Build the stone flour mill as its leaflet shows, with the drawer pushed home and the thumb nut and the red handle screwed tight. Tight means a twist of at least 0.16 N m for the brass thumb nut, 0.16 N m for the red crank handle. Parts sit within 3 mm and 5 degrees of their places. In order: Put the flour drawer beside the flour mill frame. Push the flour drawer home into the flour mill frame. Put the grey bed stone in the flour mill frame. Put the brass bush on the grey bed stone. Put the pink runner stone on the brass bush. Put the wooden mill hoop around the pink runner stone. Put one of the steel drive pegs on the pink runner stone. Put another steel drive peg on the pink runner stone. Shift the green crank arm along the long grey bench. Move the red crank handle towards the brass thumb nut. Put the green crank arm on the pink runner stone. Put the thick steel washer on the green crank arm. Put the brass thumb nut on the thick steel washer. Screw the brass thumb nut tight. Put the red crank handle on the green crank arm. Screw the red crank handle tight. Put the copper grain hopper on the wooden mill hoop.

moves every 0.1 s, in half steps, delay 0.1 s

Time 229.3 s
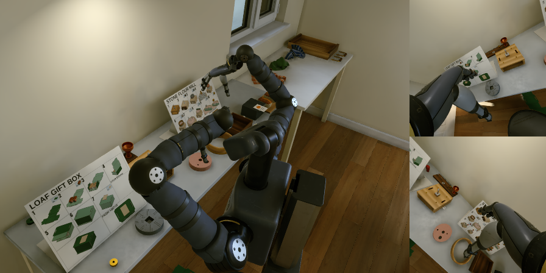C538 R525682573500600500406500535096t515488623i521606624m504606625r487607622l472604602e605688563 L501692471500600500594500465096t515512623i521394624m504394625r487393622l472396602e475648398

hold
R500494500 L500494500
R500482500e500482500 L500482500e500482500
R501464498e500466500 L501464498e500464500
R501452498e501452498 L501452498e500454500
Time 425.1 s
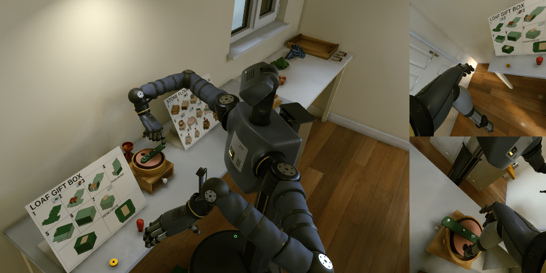C538 R458737546492599491583502445071t515488623i515605624m506544575r490540566l478539559e493693616 L492705395500600500599500517096t515528614i521379614m504378615r487378612l471382591e582684360

R480500498501538498500t500515501i499482498
R471500498501552496500t500515498i500484496
R468498496501562496500t500511494i500488488
R464498495501566496500t500510488i501489485
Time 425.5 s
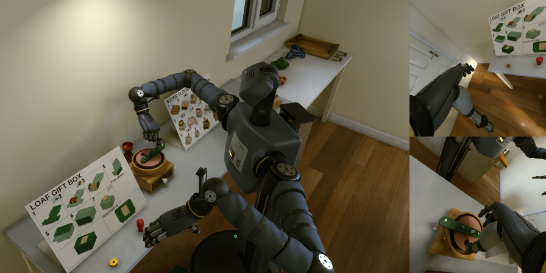C538 R454737546492599494568501427049t515502624i515588623m506544575r490540566l478539559e494692618 L492705395500600500599500517096t515528614i521379614m504378615r487378612l471382591e582684360

R462500495501566496500t501510485i501489488
R458500493501564496500t501511488i501497494
R454500494501566498500t501506493i501497498
R443500495501570498500i500498500
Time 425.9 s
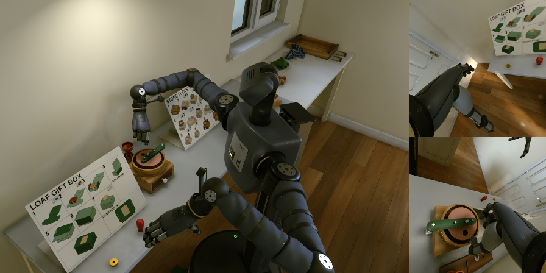C538 R444737545494600499520501402028t516517608i516576608m506544575r490540566l478539559e498691620 L492705395500600500599500517096t515528614i521379614m504378615r487378612l471382591e582684360

R431500493499572496500t500501499i500499500e492496498
R417508491497572495500t500504499i500497499m500500499r500500499l501500499e478500489
R409520491499568498500t500502500i500499500m501500500r500500501l501500500e467504479
R413546490498558499500t500502500i500497499m500500499r500500499
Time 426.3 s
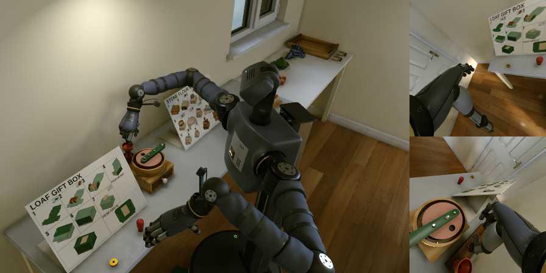C538 R431738544497600501474500403025t516519606i516574607m506544574r490540566l478539559e496691619 L492705395500600500599500517096t515528614i521379614m504378615r487378612l471382591e582683360

R421570491498550499500i500500501m500500501r500500501
R433592494500542500500
R441602495500536500500t500499500
R452602494500530500500
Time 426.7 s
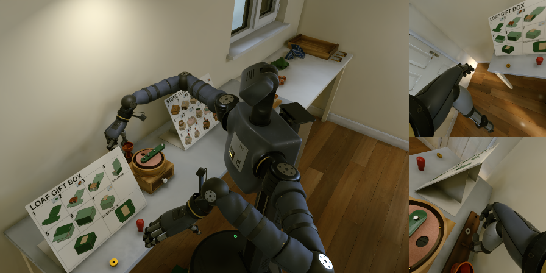C538 R414751542499600500440500420022t516521606i517573608m506544575r490540566l479539559e488695613 L492705395500600500599500517096t515528614i521379614m504378615r487378612l471382591e582684360

R460592494500526500500m500500499
R471570498499518502500
R482546499499512502500e488510486
R492522500
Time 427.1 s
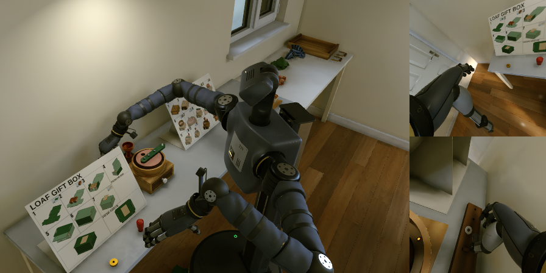C538 R406770541500600500426500433023t516520606i517573608m506544574r490540566l479539559e482701607 L492705395500600500599500517096t515528614i521379614m504378615r487378612l471382591e582684360

hold
hold
R500500500
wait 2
R499520502
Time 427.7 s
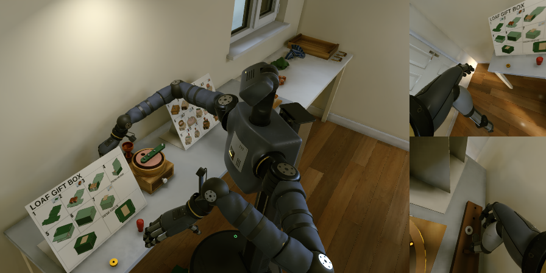C538 R404773541500600500424499435023t516520606i517573608m506544574r490540566l479539559e481702606 L492705395500600500599500517096t515528614i521379614m504378615r487378612l471382591e582684360

R499538502502500499500
R500548500
R498546499
R500538500
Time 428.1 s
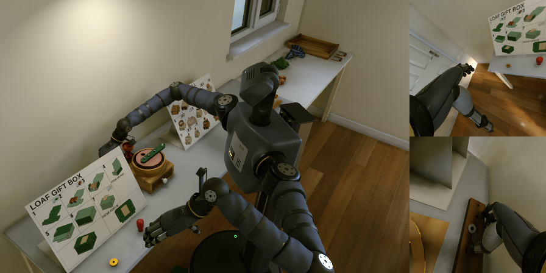C538 R404780541500600501424501435023t516520606i517573608m506544574r490540566l479539559e480705604 L492705395500600500599500517096t515528614i521379614m504378615r487378612l471382591e582684360

R502528501
R502514501
hold
hold
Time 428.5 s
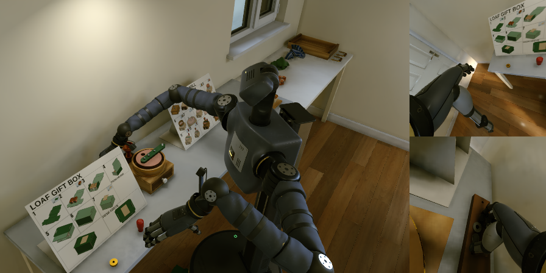C538 R404785541500600501424501435023t516520606i517573608m506544574r490540566l479539559e479706603 L493705395500600500599500517096t515528614i521379614m504378615r487378612l471382591e582684360

Rt501505500i501495500
hold
Ri501495500
Rt500503500i500495500
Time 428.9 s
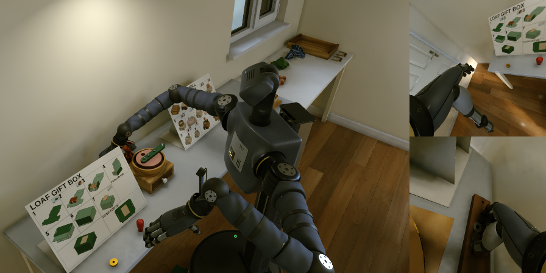C538 R404785541500600501424501435017t517524606i517569608m506544574r490540566l479539559e479706603 L492705395500600500599500517096t515528614i521379614m504378615r487378612l471382591e582684360

Ri500495500
Rt500502500i500495500
R500502500t501503500i501495500
Rt501503500i501495500
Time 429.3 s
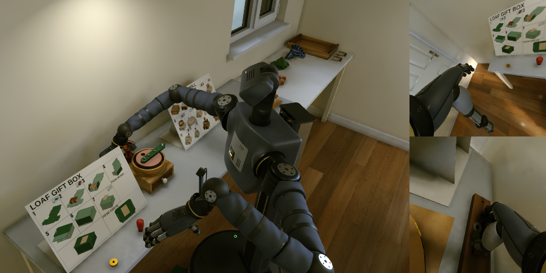C538 R404785541500600501424501435012t517527606i518564607m506543574r490540566l479539559e479706603 L492705395500600500599500517096t515528614i521379614m504378615r487378612l471382591e582684360

Rt500500499i500499500
Rt500502499i500498499m500500498r500500498l500500499
Rt500503498i500497498m500500497r500500497l500500497
Rt500504499i501496498m500500497
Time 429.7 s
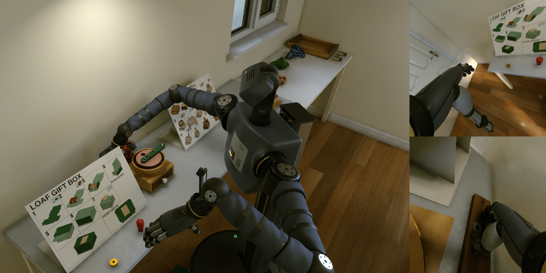C538 R404785541500600501424501435011t518528606i518563608m506544572r490540565l479539558e479707603 L492705395500600500599500517096t515528614i521379614m504378615r487378612l471382591e582684360

Rm500500497r500500497
Rm500500497r500500497l501500498
Rm500500497l501501498
R500498500m500500497r500500497l500501498
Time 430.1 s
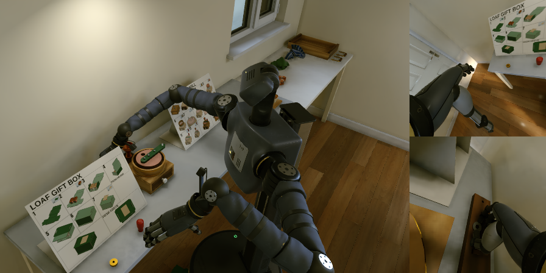C538 R404785541500600501424501435010t518528606i518564608m506544569r490540562l479539556e479706603 L492705395500600500599500517096t515528614i521379614m504378615r487378612l471382591e582684360

R500490500m500500497l500500498
R498480499
R499470498i500494498m500501498r500501498l500501498
R502458499
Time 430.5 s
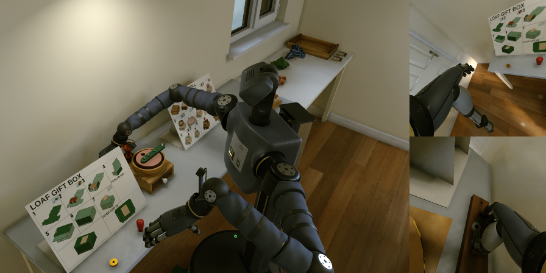C538 R404783541500600501424501435010t518529607i518563608m506544566r490540559l479540553e480706604 L492705395500600500599500517096t515528614i521379614m504378615r487378612l471382591e582684360

R506440500500498500500
R515422498500490500500t499503498r499501499
R528406498500482500500
R542396498498474499500
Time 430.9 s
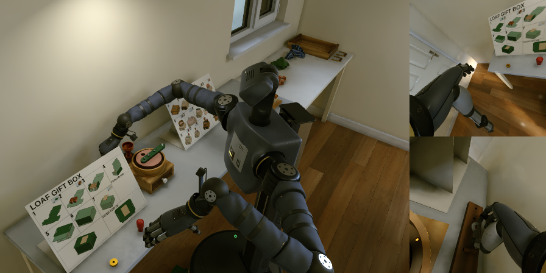C538 R407769541500600501427500431010t518529607i518563608m506545565r490541558l478541552e482702607 L492705395500600500599500517096t515528614i521379614m504378615r487378612l471382591e582684360

R551392497498468499500e527462529
R557402497501460498500
R562420496501452498500
R566446495501444498500
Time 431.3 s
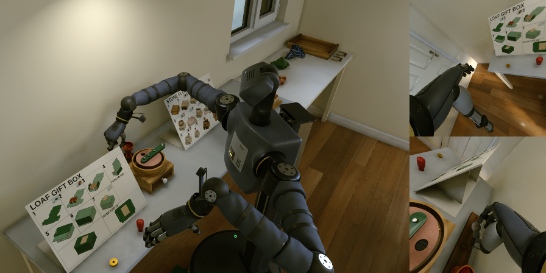C538 R418747540500600501447500415010t517529607i518563608m506545565r490541557l478541552e488694613 L492705395500600500599500517096t515528614i521379614m504378615r487378612l471382591e582684360

R570470496501438498500
R570490498501434498500
R566504497499432498500
R562512496499430498500
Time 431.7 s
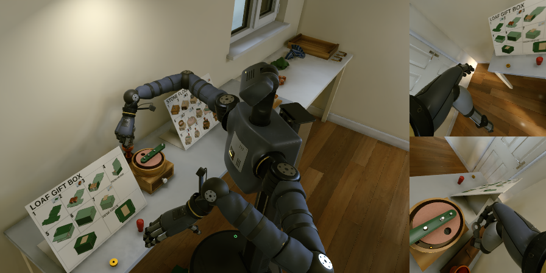C538 R432742539499600501490501401010t517529607i518563608m506545565r490541557l478541552e491693615 L492705395500600500599500517096t515528614i521379614m504378615r487378612l471382591e582684360

R558514495501430498500
R556518496501432498500
R553520497501434498500e481502486
R545520497501442498500
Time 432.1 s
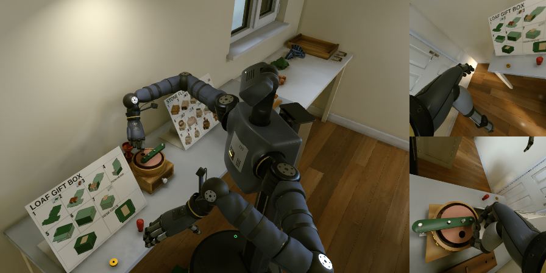C538 R446745539499600501544501410010t517529607i518563608m506545565r490541557l478541552e488695613 L492705395500600500599500517096t515528614i521379614m504378615r487378612l471382591e582684360

R534514498501454498500
R523510499501470498500
R509504499500486500500
R502502501
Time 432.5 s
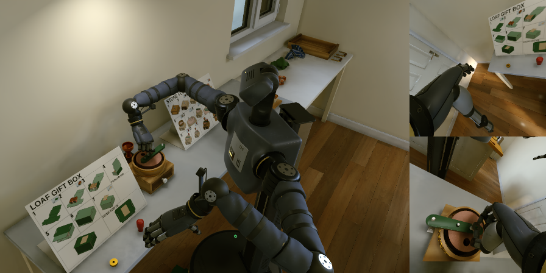C538 R451747538499600501564501423010t517529607i518563608m506545565r490541557l478541552e486695611 L492705395500600500599500517096t515528614i521379614m504378615r487378612l471382591e582684360

R499500502501500498500
hold
hold
R501508496502500501500
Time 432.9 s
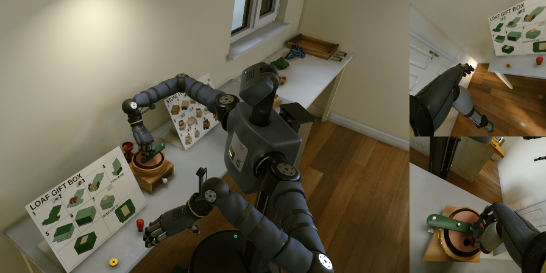C538 R451748538500600501565501424010t517529607i518563608m506545565r490541557l478541552e486695611 L492705395500600500599500517096t515528614i521379614m504378615r487378612l471382591e582684360

R504516495504500499500
R503518497
R500516500
R500514500
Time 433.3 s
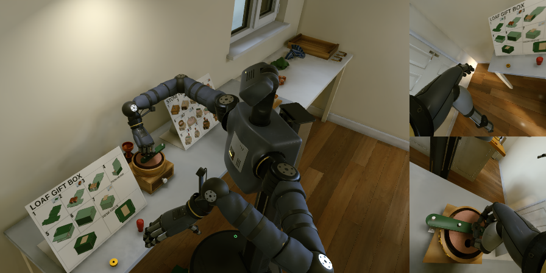C538 R451751538500600503565502424010t517529607i518563608m506545565r490541557l478541552e485696610 L492705395500600500599500517096t515528614i521379614m504378615r487378612l471382591e582684360

R500512500
R500508500
hold
hold
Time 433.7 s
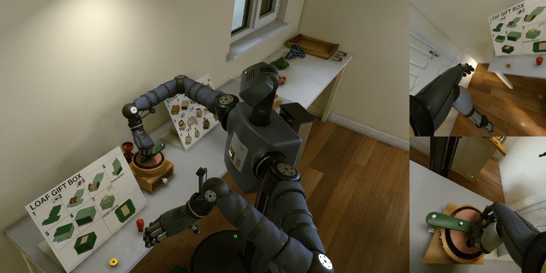C538 R451753538500600503565502424010t517529607i518563608m506545565r490541557l478541552e485697610 L492705395500600500599500517096t515528614i521379614m504378615r487378612l471382591e582684360

hold
R500510500
R500518500
R500514500
hold
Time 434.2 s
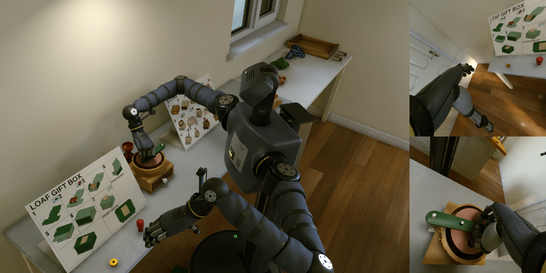C538 R451755538500600503565502424010t517529607i518563608m506545565r490541557l478541552e485698610 L492705395500600500599500517096t515528614i521379614m504378615r487378612l471382591e582684360

hold
Rt500501499i501497499
Rt500500499i500499500
Rt500498500i500502500
Rt500497501i500503500
Rt499496500i499505500
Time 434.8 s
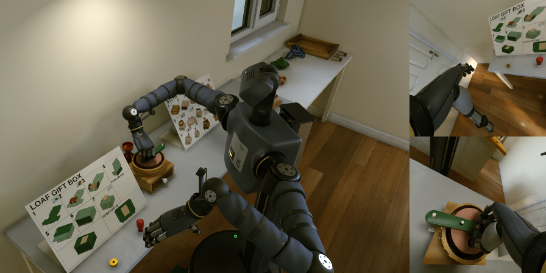C538 R451755538500600503565502424012t517528607i518564608m506545565r490541557l478541552e485698610 L492705395500600500599500517096t515528614i521379614m504378615r487378612l471382591e582684360

Rt499492500i499509500m500499504r500499502l500499502
Rt499494499m500500506r501497503l500500503
Rm500500506r500499506l500499503
Rm500500505
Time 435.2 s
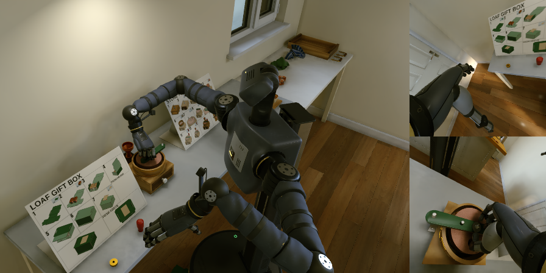C538 R451755538500600503565502424023t516520607i517573608m506544569r490539560l478541554e485698610 L492705395500600500599500517096t515528614i521379614m504378615r487378612l471382591e582684360

Rm500499504r500500503l500500502
R502490501i500500499r500500502l500500502
R502472501r500500502
R500450500l500500502
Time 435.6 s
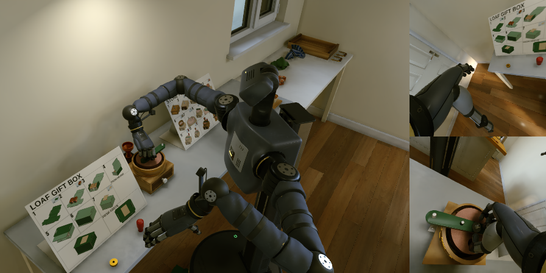C538 R451754538500600503565502424023t516520606i517573608m506543574r490540564l478540557e485697610 L492705395500600500599500517096t515528614i521379614m504378615r487378612l471382591e582684360

R500432500
R500432500l501500501
R500442500r500500501
R500462500l501499501
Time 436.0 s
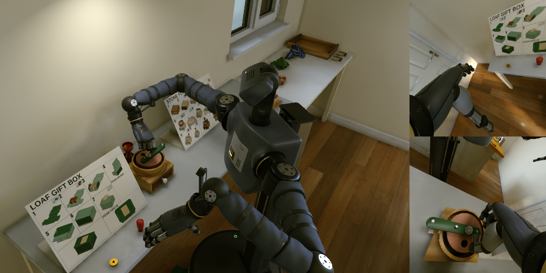C538 R451741538500600503565502424023t516520606i517573607m506543574r490540565l478540558e485694611 L492705395500600500599500517096t515528614i521379614m504378615r487378612l471382591e582684360

R500484500
R500496500
R500500500
hold
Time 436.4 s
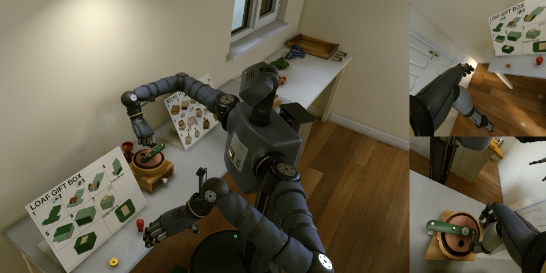C538 R451737538500600503565502424023t516520606i517573607m506543574r490540566l479539559e485694610 L492705395500600500599500517096t515528614i521379614m504378615r487378612l471382591e582684360

hold
Rt500500501i500501502m500500501
Rt501496509i500508511m499501512
Rt502485516i501520517m499511532
Rt500474516i503527514m499539547
Rt499474508i506522505m501559537
Ri505508501m501544520
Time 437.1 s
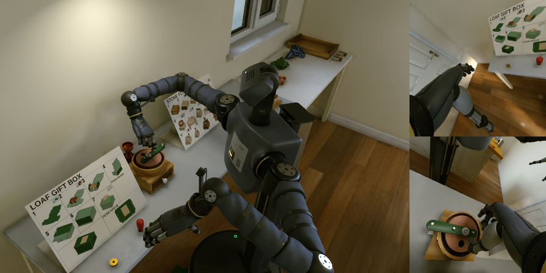C538 R451737538500600503565502424054t518506623i517595625m505554607r490540566l479539559e485694610 L492705395500600500599500517096t515528614i521379614m504378615r487378612l471382591e582684360

Rt498492498i504503499m501526502
Rm501512499
Rm500508499
hold
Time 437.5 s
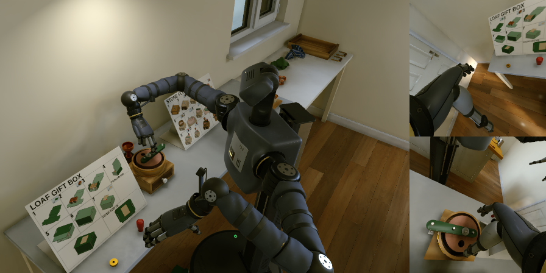C538 R451737538500600503565502424096t515488623i523604625m506602625r490540566l479539559e485694610 L492705395500600500599500517096t515528614i521379614m504378615r487378612l471382591e582684360

hold
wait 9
R496496478500508500500t500511501i500490501m500494500
R494492452500516500500t500517501i500484501m500488500
R490486424500522500500t500516501i500485501m500488500e468498469
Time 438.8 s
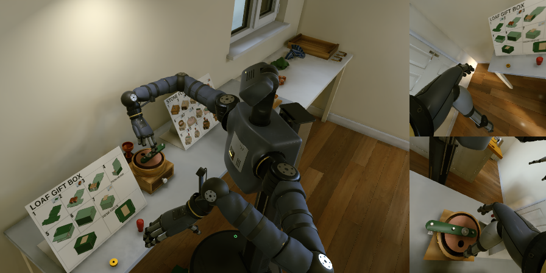C538 R451737535500600503561502421093t515493624i523600625m506603625r490540566l479539559e483694609 L492705395500600500599500517096t515528614i521379614m504378615r487378612l471382591e582684360

R486482402500530500500t500513500i500488500m500488500e458494458
R484482388500536500500t500514500i500488500m500488500e453494448
R484484382498538501500t500507500i500489500m500488500e454498444
R484486380498538501500t500505500i500495500m500488500e453498435
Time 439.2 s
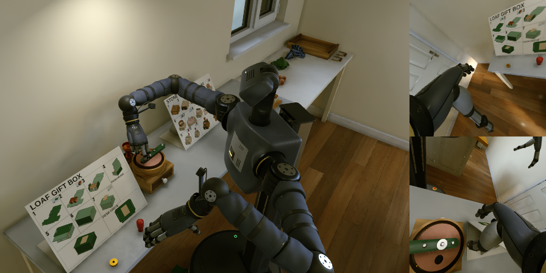C538 R448734517501600503545502411062t515510624i523584625m506589625r490540566l479539559e475693601 L492705395500600500599500517096t515528614i521379614m504378615r487378612l471382591e582684360

R485490378498538501500t500503500i500497500m500495500e454494432
R483494378498538501500t500499500i501500500m500499500
R483496378499538502500t500503500i500496500m500499500r500501499l500500499
R483500378499538502500t500501500i500499500m500498500r500501500l500499500
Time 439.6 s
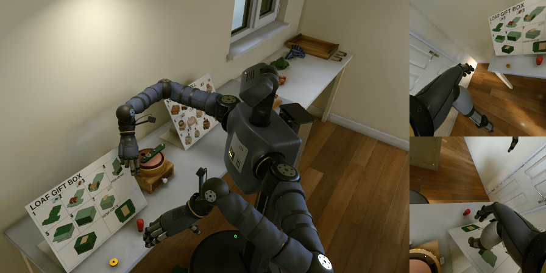C538 R445732491502600502519502402049t515515624i524578625m506580625r490540566l479539559e465692586 L492705395500600500599500517096t515528614i521379614m504378615r487378612l471382591e581685360

R485506378498538501500t500504500i500498500r500500499
R484518382498538501500t500501500i500501500r500500501l500500501e475492404
R483534384499538502500e480492402
R483552390499536504500t500499500
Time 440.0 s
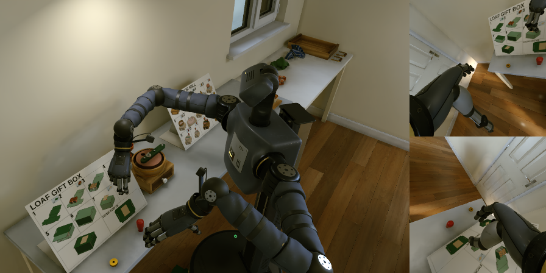C538 R441733466502600501492502400045t515517624i524576625m506578625r490540566l479539559e458690566 L492705395500600500599500517096t515528614i521379614m504378615r487378612l471382591e581684360

R485566399499534504500
R486580408498532501500r500500499
R488590417498530501500
R490596424499530504500
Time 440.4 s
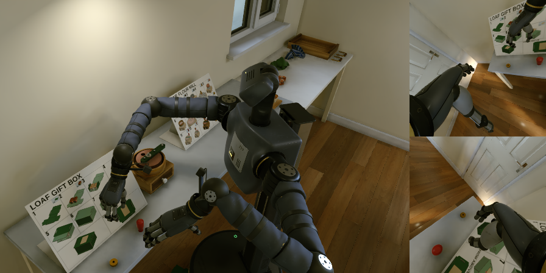C538 R437748441502600501465501406046t515516624i524577625m506578625r490540566l478539560e457696541 L492705395500600500599500517096t515528614i521379614m504378615r487378612l471382591e582684360

R489596426499528504500e520546414
R490590430499526502500e526540416
R492580439499522502500
R493560454499518502500
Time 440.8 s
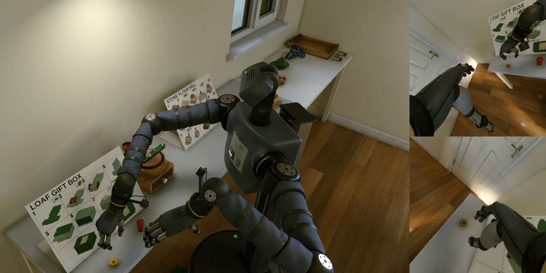C538 R435765427501600500449501414046t515516624i524577625m506578625r490540566l478539560e460703527 L492705395500600500599500517096t515528614i521379614m504378615r487378612l471382591e582684360

R494540471499512502500
R497520489
hold
hold
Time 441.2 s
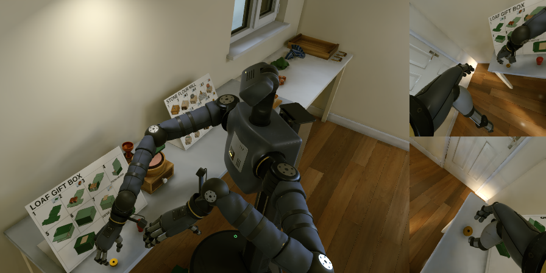C538 R435774420501600500442500419046t515516624i524577625m506578625r490540566l478539560e464708517 L492705395500600500599500517096t515528614i521379614m504378615r487378612l471382591e582684360

hold
hold
R498516499
R500532500501500502500
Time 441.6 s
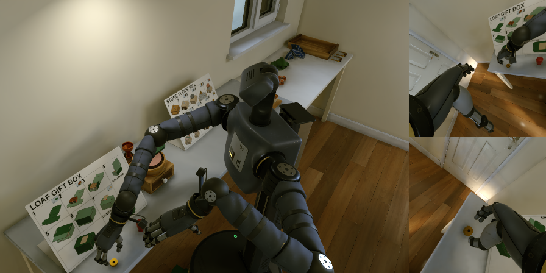C538 R434775420500600500442500419046t515516624i524577625m506578625r490540566l478539560e465709517 L492705395500600500599500517096t515528614i521379614m504378615r487378612l471382591e582684360

R500538500
R499536502
R499532502
R500524500
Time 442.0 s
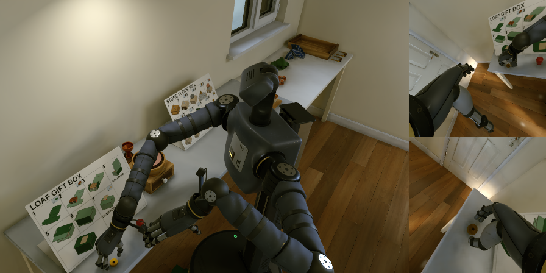C538 R434783420499600500442500419046t515516624i524577625m506578625r490540566l478539560e466713516 L492705395500600500599500517096t515528614i521379614m504378615r487378612l471382591e582684360

R500512500
R500504500
hold
Rt500505500i500495500m500495500
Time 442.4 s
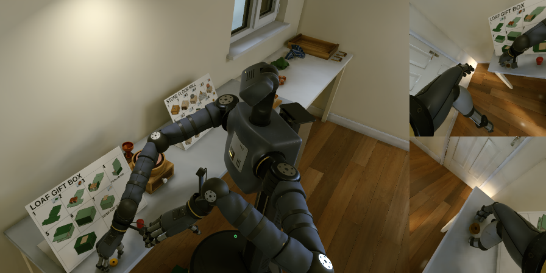C538 R434785420499600500442500419046t515516624i524577625m506578625r490540566l478539560e467714515 L492705395500600500599500517096t515528614i521379614m504378615r487378612l471382591e582684360

hold
Ri500495500m500495500
Rt500504500i500495500m500495500
Rt500504500i500495500m500495500
